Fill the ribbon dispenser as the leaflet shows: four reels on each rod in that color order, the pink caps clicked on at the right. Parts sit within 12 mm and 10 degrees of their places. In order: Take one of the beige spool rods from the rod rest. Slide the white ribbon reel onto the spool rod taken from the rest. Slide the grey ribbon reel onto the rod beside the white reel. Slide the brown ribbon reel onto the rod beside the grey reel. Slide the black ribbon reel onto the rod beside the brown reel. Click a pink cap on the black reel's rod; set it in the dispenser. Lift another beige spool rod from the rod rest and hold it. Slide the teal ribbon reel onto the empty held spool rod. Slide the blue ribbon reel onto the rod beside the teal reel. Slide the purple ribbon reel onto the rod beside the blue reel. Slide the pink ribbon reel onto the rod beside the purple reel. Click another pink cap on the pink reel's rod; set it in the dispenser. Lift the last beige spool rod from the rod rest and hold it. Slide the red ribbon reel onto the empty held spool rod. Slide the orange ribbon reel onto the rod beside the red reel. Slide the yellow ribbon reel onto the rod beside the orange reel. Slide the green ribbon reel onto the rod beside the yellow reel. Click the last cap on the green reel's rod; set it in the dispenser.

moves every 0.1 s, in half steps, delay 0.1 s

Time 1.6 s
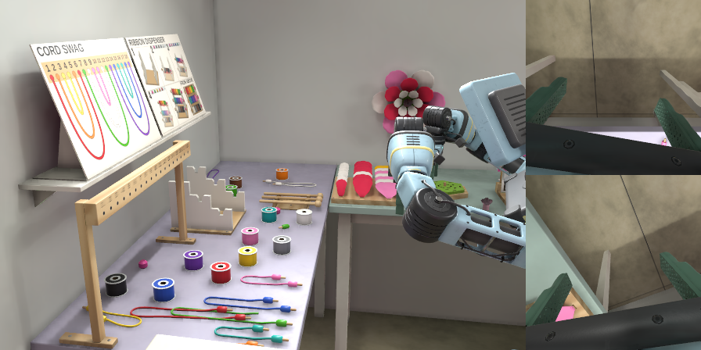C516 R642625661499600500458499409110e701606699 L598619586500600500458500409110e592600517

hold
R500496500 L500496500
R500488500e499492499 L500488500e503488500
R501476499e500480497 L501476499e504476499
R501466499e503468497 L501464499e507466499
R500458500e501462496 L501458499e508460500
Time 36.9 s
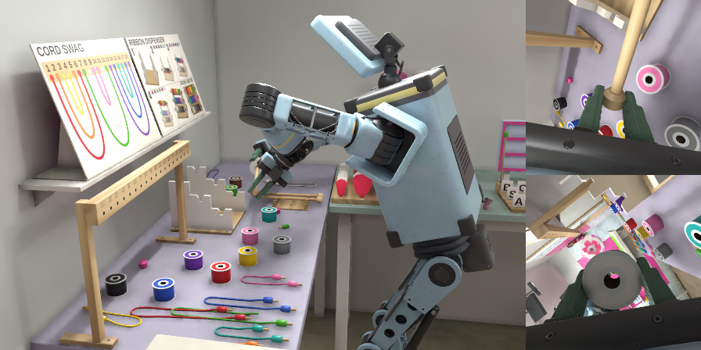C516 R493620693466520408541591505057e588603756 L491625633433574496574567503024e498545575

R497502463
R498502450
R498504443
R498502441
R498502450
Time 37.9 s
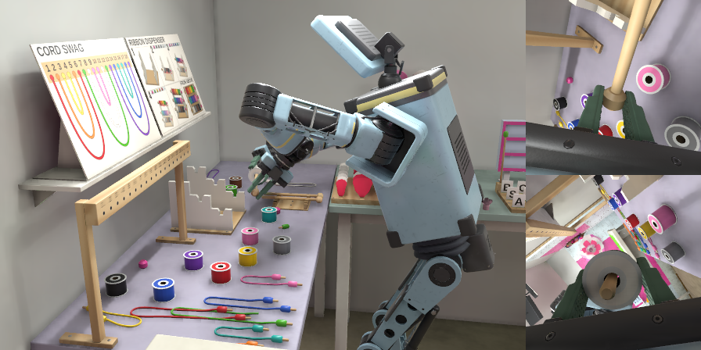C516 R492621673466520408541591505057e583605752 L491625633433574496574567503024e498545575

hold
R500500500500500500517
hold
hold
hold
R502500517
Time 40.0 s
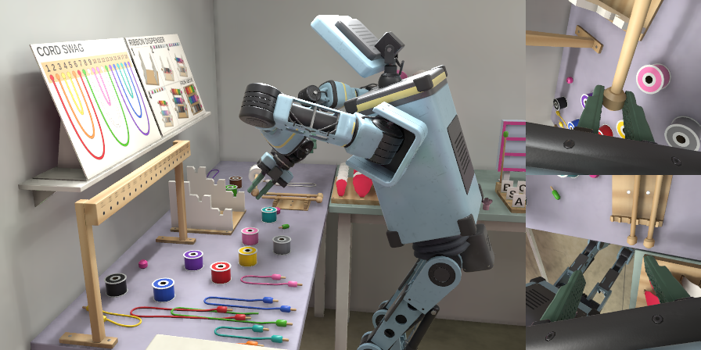C516 R552612727502595468488532594074e622569776 L491625633433574496574567503024e498545575

R593482561553466507500
R573484549541472506500
R547488532529482504500
R521494514
hold
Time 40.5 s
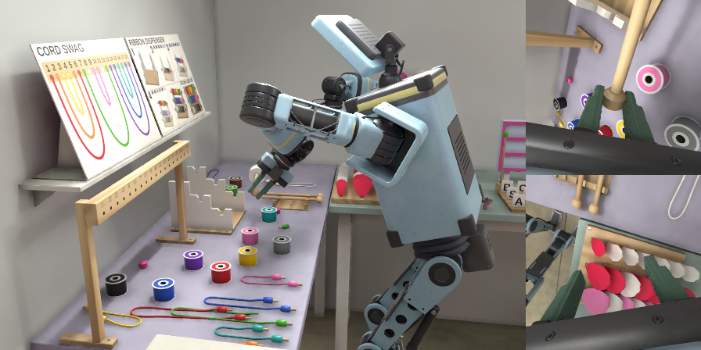C516 R569608738499600500468500595074e634566777 L491625633433574496574567503024e498545575

hold
hold
B503502505
B512508518
L497502499502500499500 B525516536
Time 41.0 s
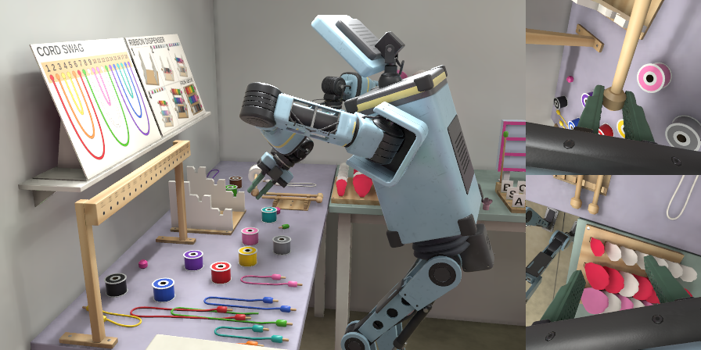C516 R565608737499600500466500594074e629566777 L490624630433574494574567504024e497545572

B535523551
B540527559
B540527559
B535523552
B525516538
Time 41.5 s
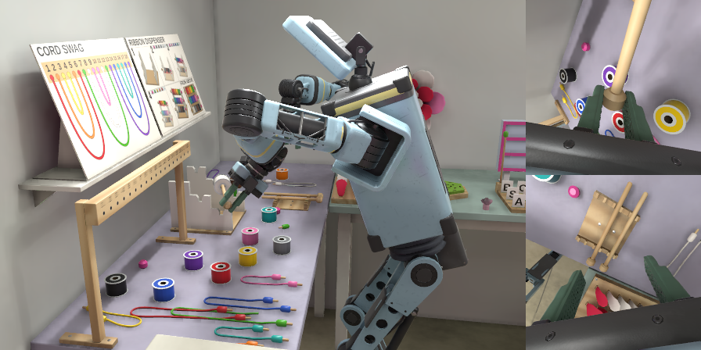C516 R523608722500600500449500586074e585566774 L469625602436575482572567518024e490545550

B512508518
hold
hold
hold
hold
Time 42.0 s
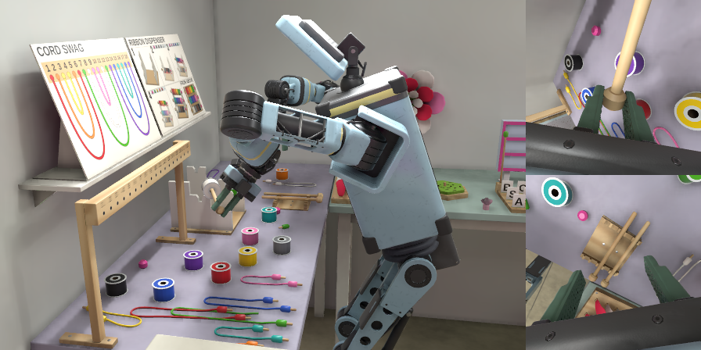C516 R514608717500600500445500583074e567566771 L466625594436574479571567522024e488545540

hold
hold
hold
R502500500
hold
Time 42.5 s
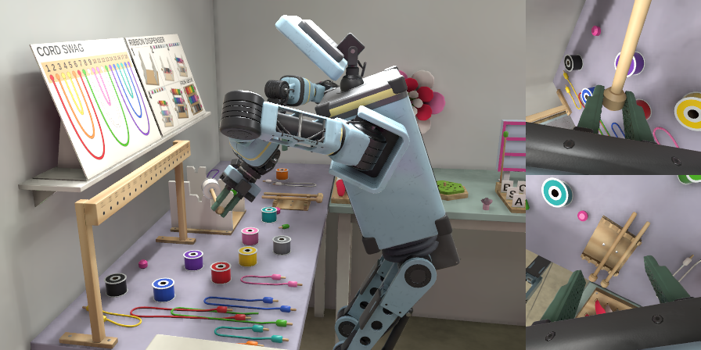C516 R514608716500600500445500583074e567566771 L466625594437574479571567522024e488545540

R500500498500500500508
R499508476500494500500 L497492495500504500500
R498518441500488500500 L491482486500508500500
R498528409500480500500 L487476478500510500500e522494449
R498536388500476500500 L485472475500512500500e526506438
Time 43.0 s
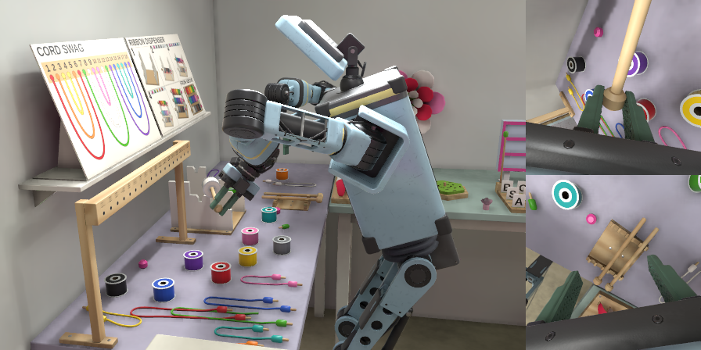C516 R513612705500600500438500578082e558566768 L464622592436574482572567518024e491544534

R498538380500474500500 L482466471500514500500e534508428
R498538378498474500500 L479462468500516502500
R498538378498474500500e390512418 L481460465500518502500e550512423
R498536378500474500500e395510407 L481456465500518500500e552522422
R498538378500472500500e404516397 L478458464500518500500
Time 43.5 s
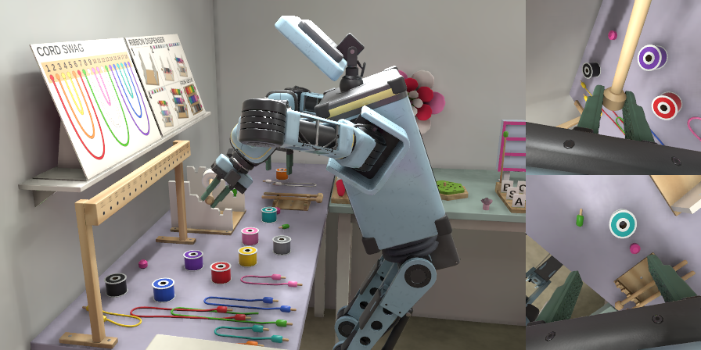C516 R513621675500600500422500563082e533568753 L460612584434574491574567507024e499546518

R498538378498472500500e417522392 L476458464500518500500
R498540378498474500500e428526386 L479460466500516500500e552528443
R498538380498474500500e439524382 L481460469500516502500e545532452
R498538380498474500500e453526379 L484468471500514500500
R498538378498474500500e463524379 L487470474500512500500
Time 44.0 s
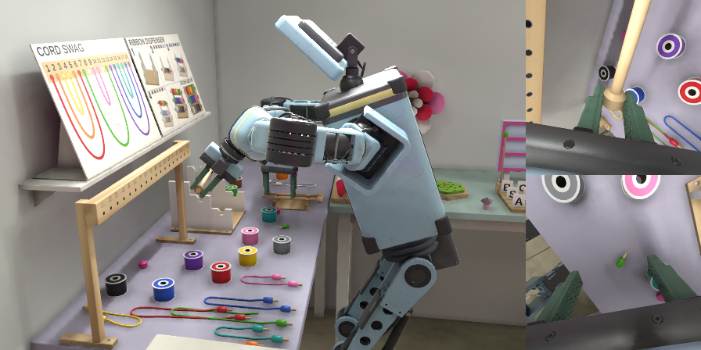C516 R513632642501600501409500541082e511574722 L454602575433574502574567495024e513553502

R497538382498474500500 L488474480502510500500
R498542388498476500500 L491482484502510500500
R495548417498482500500 L494486489
R497556454500490500500
R497542484 L498498502
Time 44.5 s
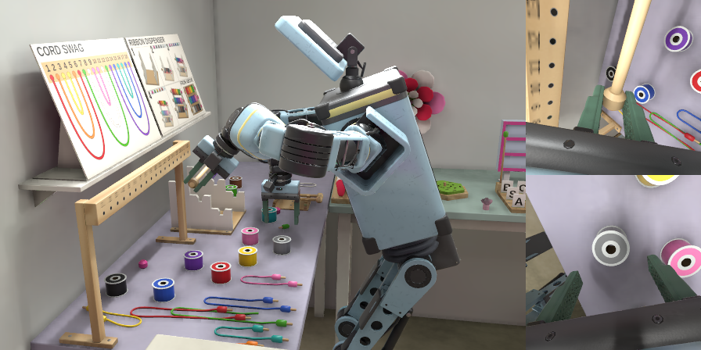C516 R513646613501600501402501521082e505583690 L451596570434574508574567490024e521556496

R498518498
hold
L502500500500500500500
R500500500
R502520500498498500500 L500500500
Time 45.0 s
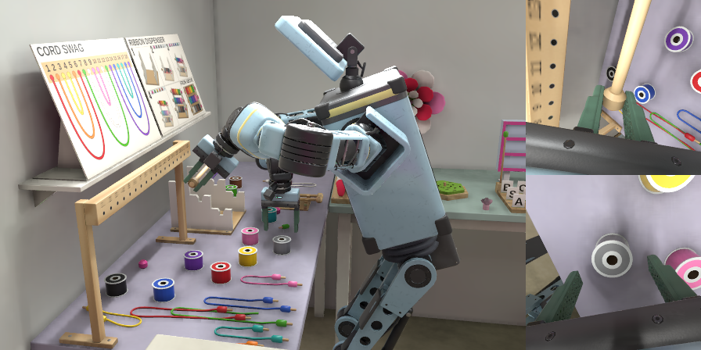C516 R512648613500600500402500521082e505584689 L451596570434574508574567490024e520556496

R504548499
R504560501
R502558500500500500460
R500540500500500500460
R500516500500500502460
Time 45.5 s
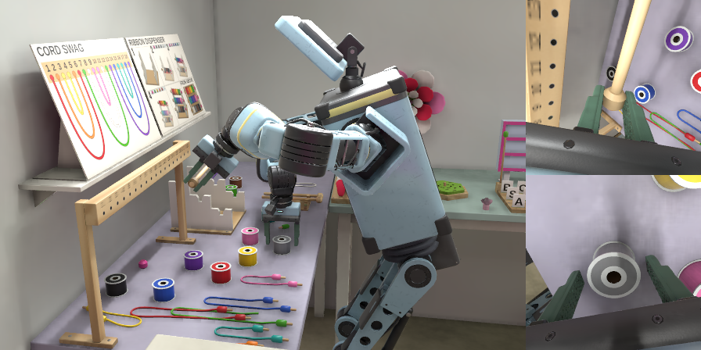C516 R513661613501600500402501520070e506591689 L451596570434574508574567490024e520556496

R500502500500500502460
R500498500500500500490
R500476500500500500490
R498442500500500500490
R489418506492502500500
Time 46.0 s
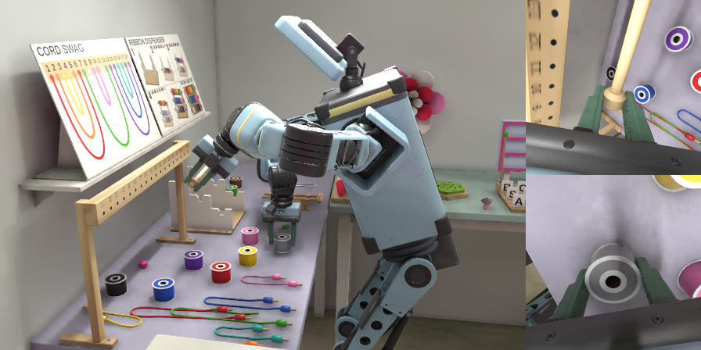C516 R513655613500600500402500520057e506588689 L451596570434574508574567490024e520556496

R477408515477506498500
R455414530458512496500
R433426544440518496500
R423434552427520494500
R419434553425520495500
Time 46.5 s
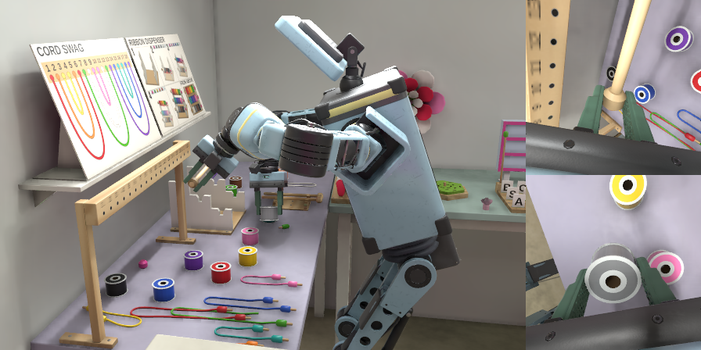C516 R501635620500593464405511528056e508586712 L451596570434574508574567490024e521556496

R419432553425520495500
R417430554425522495500 L500500498500500500500
R415428556424522495500
R414428558424522497500 L500500500
R415430556428520496500
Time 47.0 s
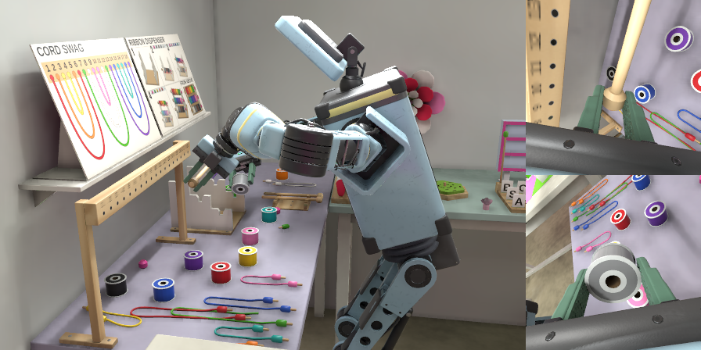C516 R479615635491548413411536529056e529601742 L451596570434574508574567489024e520556496

R422436546434518497500
R438456515453516497500
R459478478473510497500
R477492468487504498500
hold
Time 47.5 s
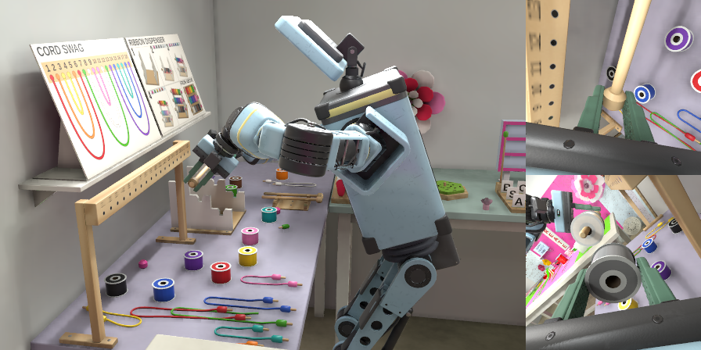C516 R463603639480508402416549521056e536616739 L451596570434574507574567489024e520556496

hold
hold
hold
hold
R504488497498500500500
R507476496
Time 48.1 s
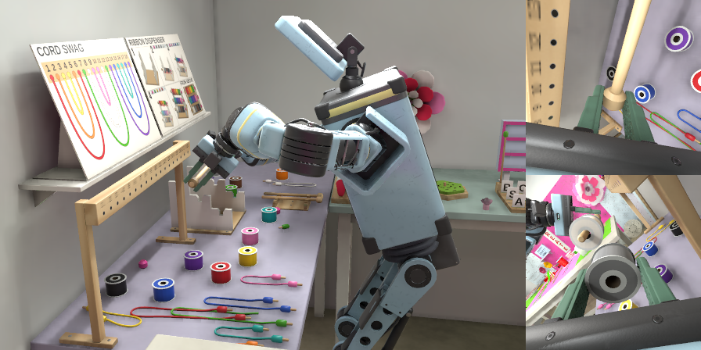C516 R462602639480507402416550521056e535616737 L451596570434574508574567489024e520556496

R511466494498500500500
R511464492496498501500
R510464488
R507468484498500500500
R505476483498500500500
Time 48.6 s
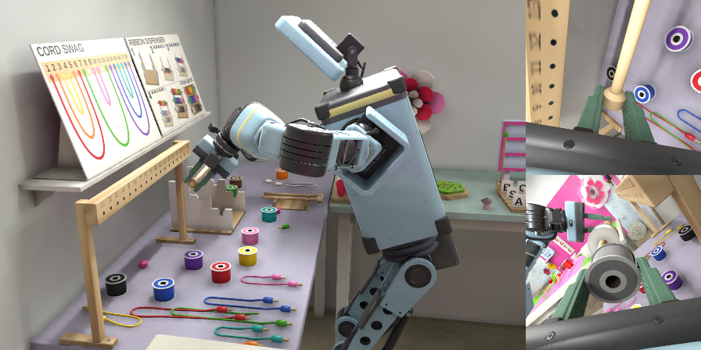C516 R465594637481505402415550519056e533614738 L451596570434574508574567489024e520556496

R502486481
R500494478
R497498476
R493500475
R492500471
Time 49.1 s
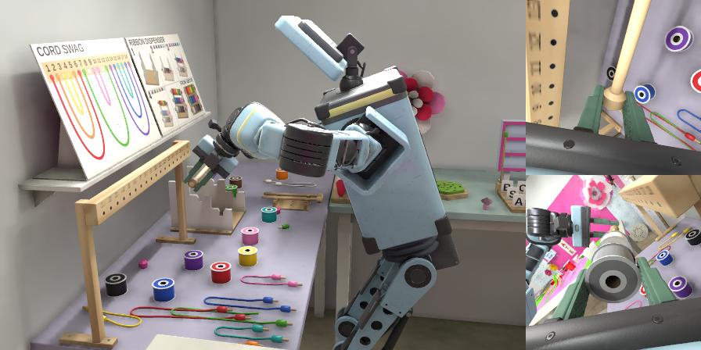C516 R465591631481504402415550519056e530612735 L451596570434574507574567489024e520556496

R491502457
R489504445
R488502441
R489502445
R491500457
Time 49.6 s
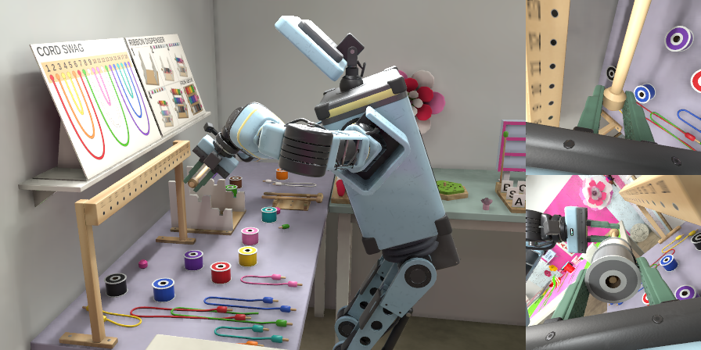C516 R463591619481504402415550518056e524612727 L451596570434574507574567489024e520556496

R494502469
R496500482
hold
hold
hold
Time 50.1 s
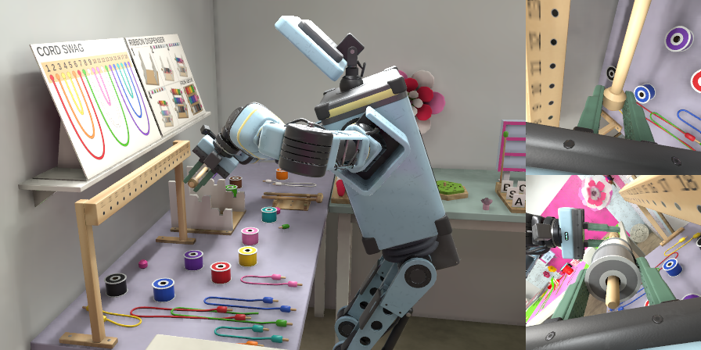C516 R461591611481504402415550519056e521611722 L451596570434574508574567490024e520556496

R500500500500500500517
hold
hold
hold
R504500518
R510498549
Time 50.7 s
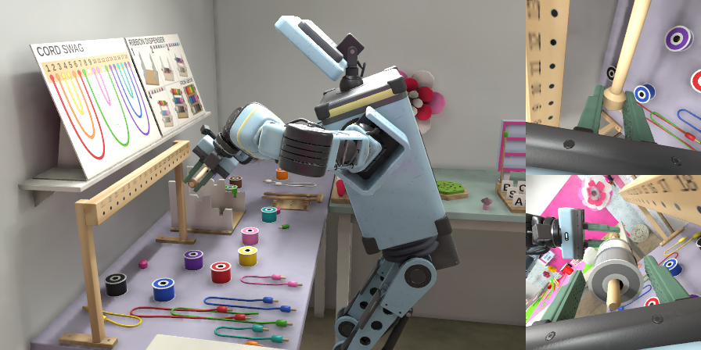C516 R461591611481504402415550519073e521611722 L451596570434574507574567489024e520556496

R516500580502500500508
R522504600505502497500
R526516607513504493500e552478587 L502500510
R529532611522506489500e558460592 L505504524
R529542612530508486500 L508508537
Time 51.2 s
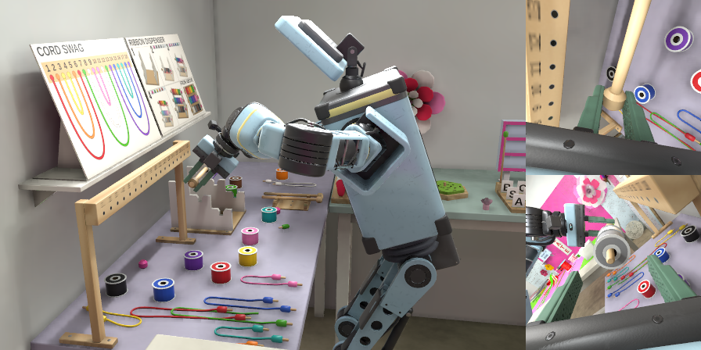C516 R466593633479509403417551523081e531609739 L451596571433574508574567489024e520555497

R529546614531508483500 L509512545
R531546614531508483500 L510512551
R531546614533508483500 L512512559
R530544616533510483500 L515512564502502500500
R526544617533510483500 L515514564e455474558
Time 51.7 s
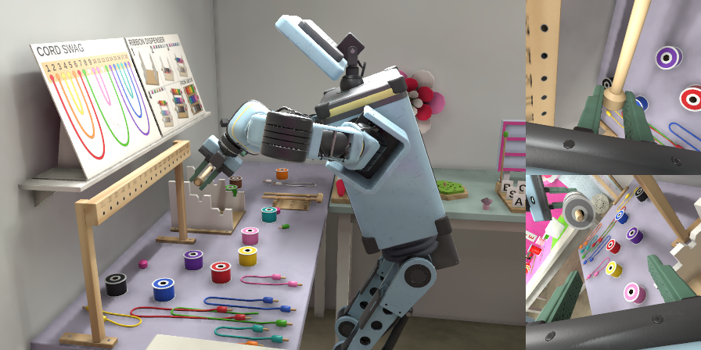C516 R474605664474540412427552545081e549597759 L454599584433574507574567489024e510550506

R524544618533508483500 L513514565
R518542619533508483500 L513514565
R511544622533510483500 L514516567
R505542624533510483500 L514514567
R498540623533508483500 L514514567e464486573
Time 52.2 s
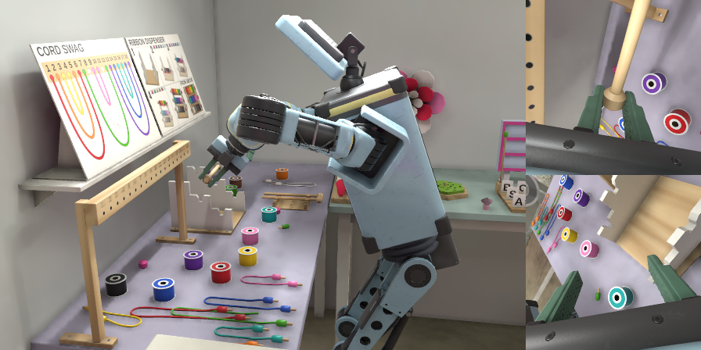C516 R479617697475568431441546566081e563588768 L458603601434574508574567489024e497544522

R492540622533508483500e501480504 L513514565
R486540621534510485500 L513514565502502500500
R480538622534510485500 L513512565
R477540619533510483500 L513514563
R478538621533510483500 L512512561
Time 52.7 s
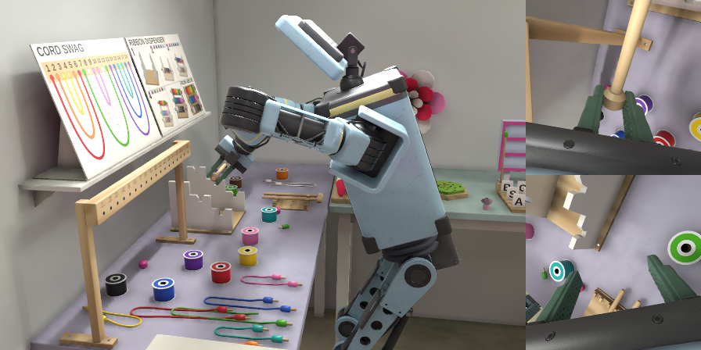C516 R476629734483590460454529584081e561584768 L462608621434574508574567489024e487543546

R478538621534510485500 L511514555
R478536621534508485500 L512510549e489498557
R479538617531508483500e449494478 L510508541
R480540612532508485500 L507506533
R483542587526506489500 L505504524
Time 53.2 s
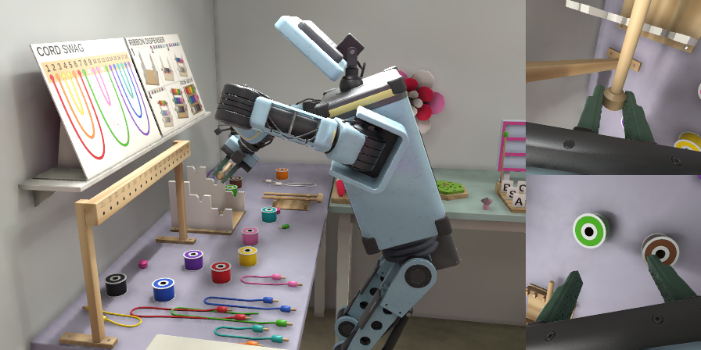C516 R471638764495599486464511593081e551583764 L465611634434575508574567489024e484543559

R490554549515504493500
R494546520508502498500 L500500502
R497522505
R498504498
R498502498
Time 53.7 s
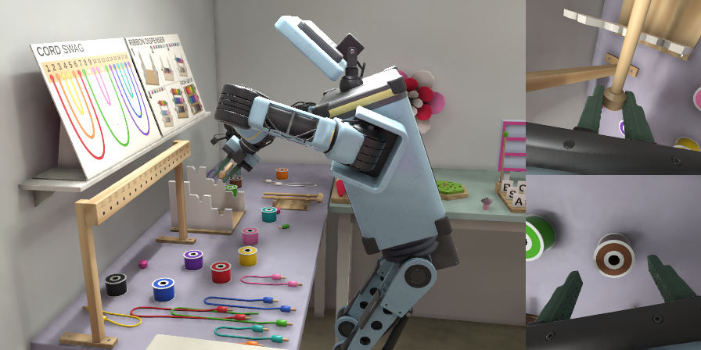C516 R469648777500600499468501595081e544586760 L465611637434575508574567489024e484544562

hold
hold
R500526498
R502554498
R502562498
